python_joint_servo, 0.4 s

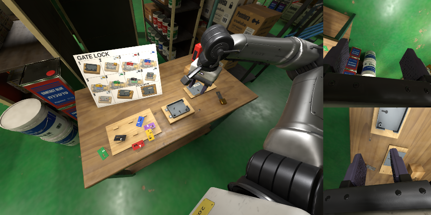R joints 134 77 -117 129 -73 96 -50, 359 -362 244, 0 0 -100, 98 18 0, 45. L joints 137 5 51 117 35 91 41, 46 519 444, 0 0 -100, 0 100 0, 94. Torso joints 306. Base. Head -39 58. Camera 213 -44 581, 41 -34 -85, -64 -77 0
right.servo_j([2.335, 1.343, -2.044, 2.249, -1.270, 1.680, -0.870])
right.gripper.move(0.045)
left.servo_j([2.385, 0.092, 0.894, 2.035, 0.616, 1.584, 0.712])
left.gripper.move(0.094)
torso.move(0.306)
base.move(0.000, 0.000, 0.000)
head.move(-0.689, 1.014)

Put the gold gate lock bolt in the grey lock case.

right.servo_j([2.282, 1.623, -2.052, 2.253, -1.456, 1.771, -0.850])
